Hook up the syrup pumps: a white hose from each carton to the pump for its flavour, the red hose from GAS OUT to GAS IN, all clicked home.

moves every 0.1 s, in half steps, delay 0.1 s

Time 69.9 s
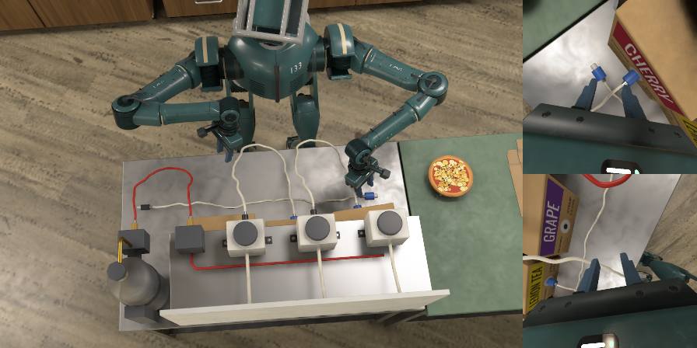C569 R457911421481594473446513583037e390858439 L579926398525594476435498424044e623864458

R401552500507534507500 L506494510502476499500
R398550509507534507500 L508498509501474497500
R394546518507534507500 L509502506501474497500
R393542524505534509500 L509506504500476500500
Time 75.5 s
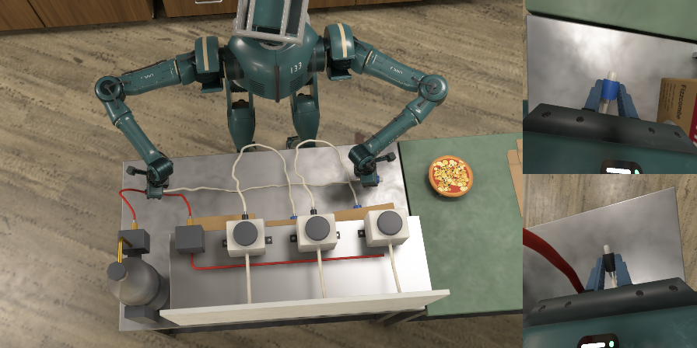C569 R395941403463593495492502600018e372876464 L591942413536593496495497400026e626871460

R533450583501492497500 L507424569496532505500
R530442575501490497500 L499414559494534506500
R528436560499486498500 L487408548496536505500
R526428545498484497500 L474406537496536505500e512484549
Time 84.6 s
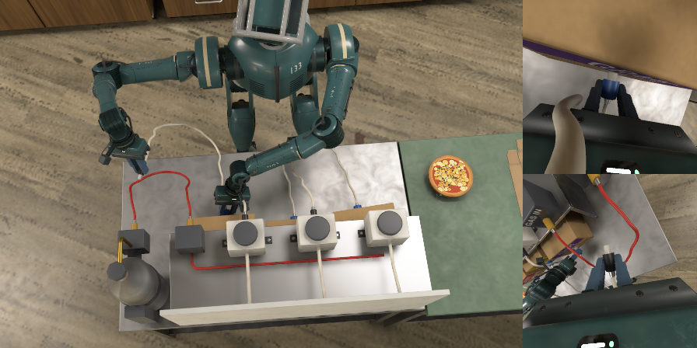C569 R402884399520592466407529523018e369874477 L461941379473588460406467492026e543869425

L502502477e494502501
L502502477
L501502476
L503502475
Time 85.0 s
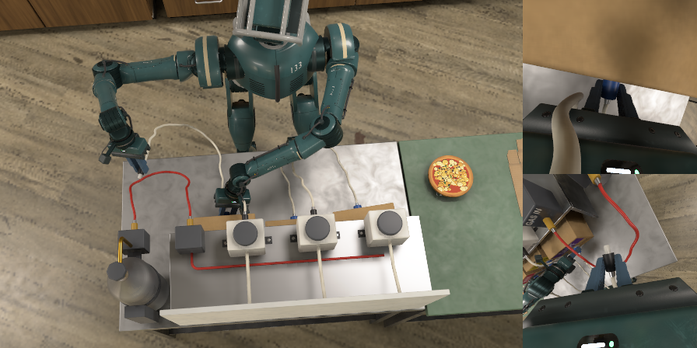C569 R402884400520592465407529523018e369874478 L461941377473588461406467492026e542870425

hold
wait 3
L501502486
L499502491
L499502494
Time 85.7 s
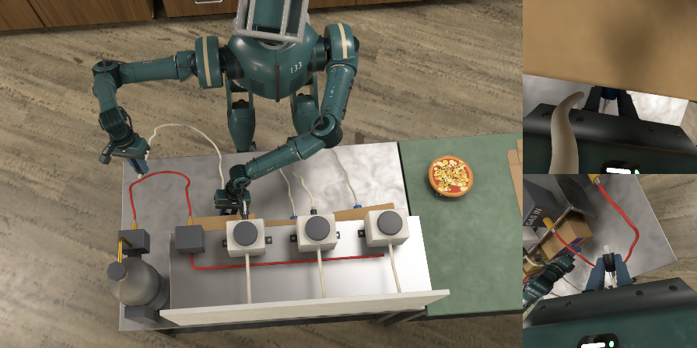C569 R402884399520592466407528523018e369874477 L461941377473588461406468492026e542870425

L497502499
hold
hold
hold
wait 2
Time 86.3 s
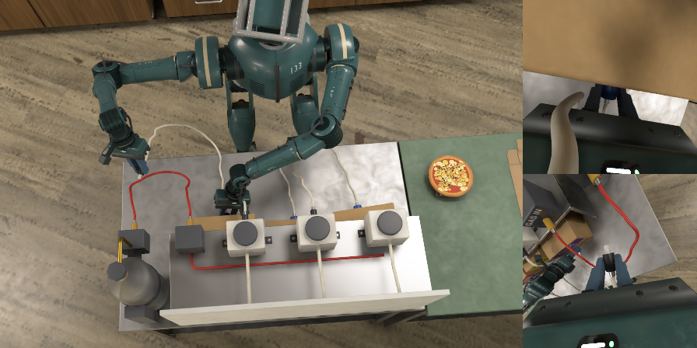C569 R402884399520592466407528523018e369874477 L461941377473588460406467492026e542869425

L497504502
hold
L498504504
hold
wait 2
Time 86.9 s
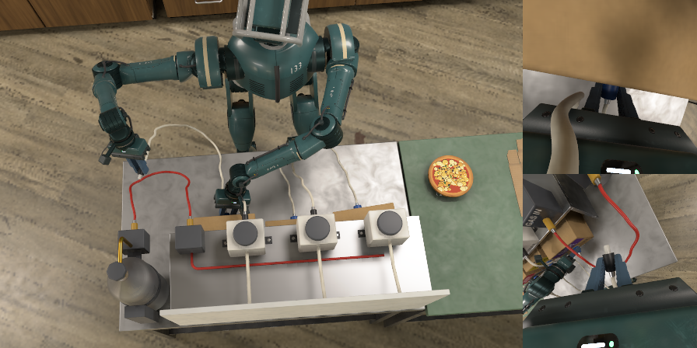C569 R402884399520592466407528523018e369874477 L461941377473587460406467492026e542869425

hold
L498504504500500500518
hold
hold
L500500500
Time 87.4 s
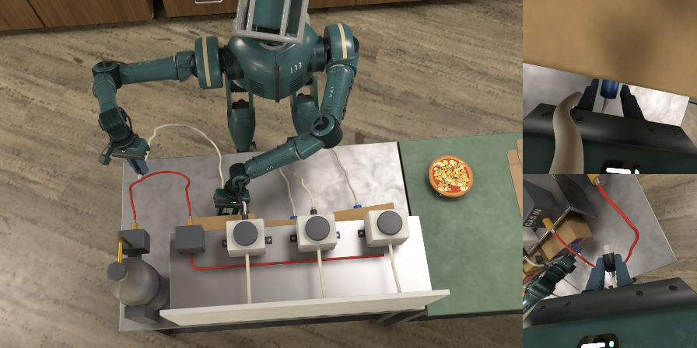C569 R402884399520592466407529523018e369874478 L460941377473587460406467492044e542869425

hold
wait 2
L502496503
L502490508
L505478511
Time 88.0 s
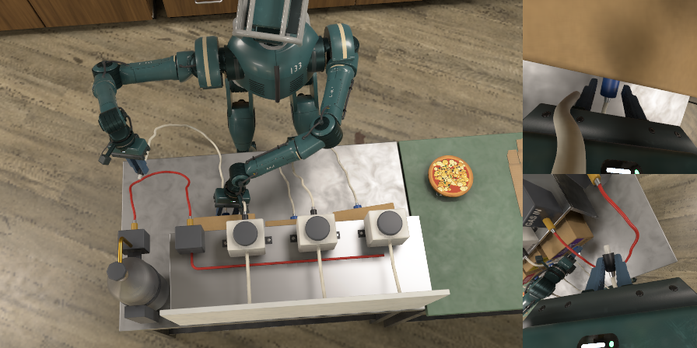C569 R402884399520592466407529523018e369874477 L461940378473587460406467492044e543869425

L506468517
L510454527
L513442537
L515428540e526442508
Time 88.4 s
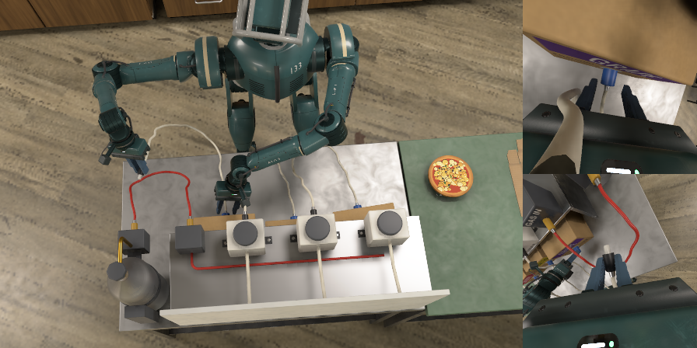C569 R402884399520592466407529523018e369874477 L462931383473587459406467492044e547862426

L516418544e526436512
R507500500 L519408547e533436515
R519498500499500498500 L527402547502500499500e539436518
R536496501498498497500 L536404546502498499500e546438521
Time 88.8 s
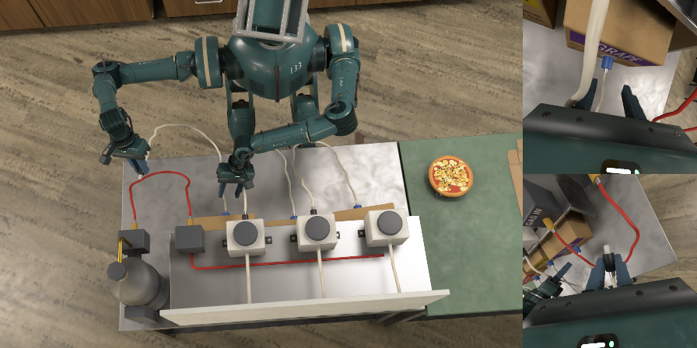C569 R403884399520592465407529523018e369874477 L466913393473587459406467492044e554848429

R550496502500498496500 L544412545e551444522
R572496503499496494500 L554424546503498501500e560452524
R592494504499496491500 L567434543504496500500e568458526
R607488509499494491500 L581448540503494498500e578468527
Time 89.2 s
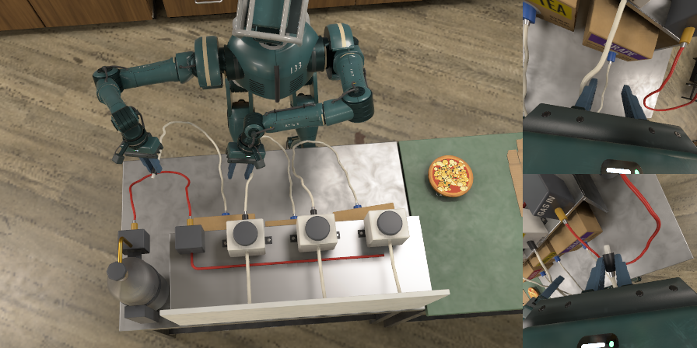C569 R415883400524591465408532521018e370876473 L475898401473588460406467490044e562840432

R614482510498494489500 L589458534e586476529
R616484509498494489500 L597470527502496499500e592486530
R615490507498494489500 L601480522503494498500e594496534
R614492502496494490500 L605492522504494500500e599506538
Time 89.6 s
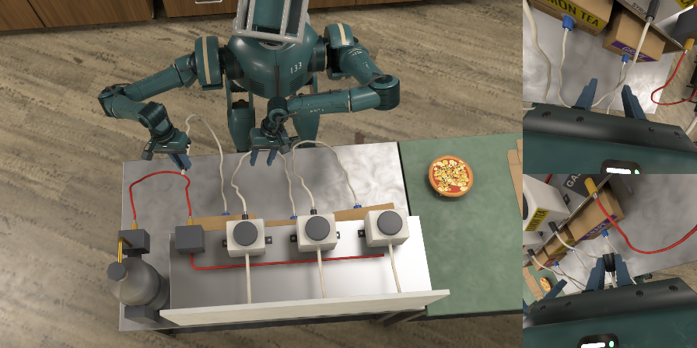C569 R438880402531588465409539517018e375881458 L494890408475588460406468487044e580834439

R617490499496494490500 L611500523e604514546
R620488501498494489500 L611504521502496499500
R621492503498494489500e556484428 L608508518503494498500
R619500502498496489500e556482438 L604510520503494498500
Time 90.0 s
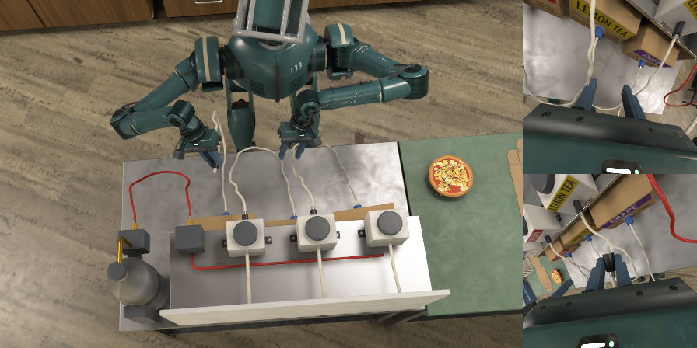C569 R466878403539585465412546512018e389881436 L519890414477589461407468483044e606838451

R618506500496496490500e565486439 L607508521502494499500
R618508498496494490500 L608506518502496499500
R620504497496494490500 L608504516503496498500
R619504495498494489500 L610504514503494498500
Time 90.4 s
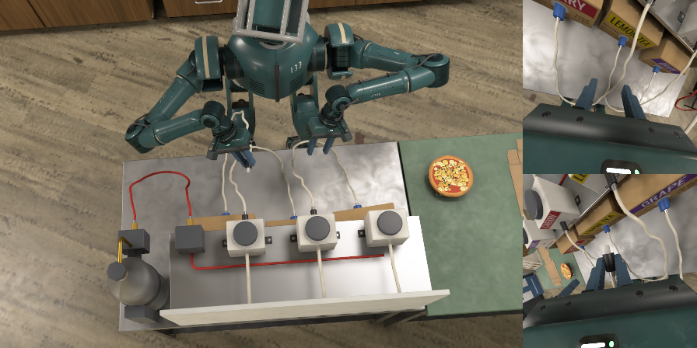C569 R491879403546582465415551508018e405879423 L542891418478590461407469479044e624848466

R617506496498494489500 L610504514
R615508495498496489500 L611504516502496499500
R613506494495496489500 L611504516502494499500
R615502495495494489500 L610502519502494499500
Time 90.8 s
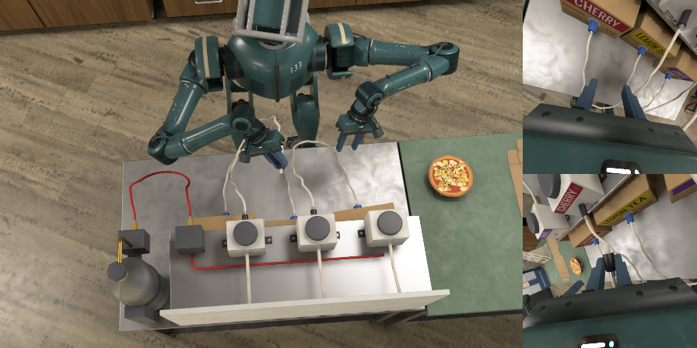C569 R512880402552578465418556505018e419879416 L562892421480590461408469476044e633858481

R616500497496494490500 L611500521503494498500
R617498496498496489500 L612498518
R616496494498496489500 L610496514502496499500
R615498492496494490500 L609496517502494499500
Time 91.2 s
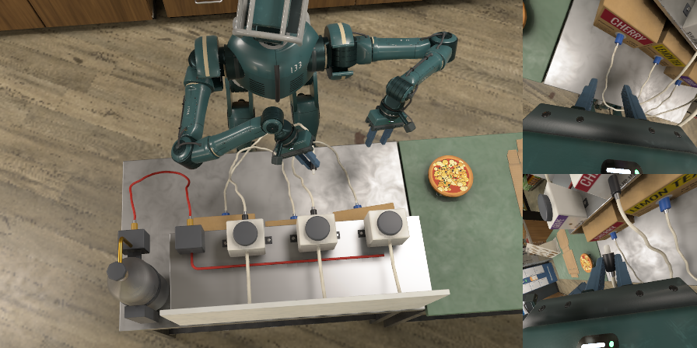C569 R540880402559573466422563500018e442877411 L588891425481591462409469472044e638873502

R614502491496494490500 L609496520502494499500e495540550
R612508483496496490500 L611496521502494499500e495538541
R606516474498498492500 L613498520502494499500e493534530
R600524464499498494500 L612500518503494498500
